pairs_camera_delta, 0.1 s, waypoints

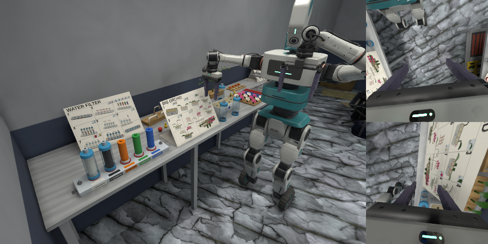R 188 -174 1295, 3 88 48, -66 -34 67, 72. L 533 -142 921, 2 88 48, 67 34 -66, 128. Base. Camera 1516, -2 -88 -48

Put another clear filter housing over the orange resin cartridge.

R: position x=-1 y=+0 z=+1 rotation rx=+0.1 ry=+0.0 rz=+0.4 | L: position x=+0 y=+0 z=+0 | base forward=-70 left=+0 turn_left=+0.0
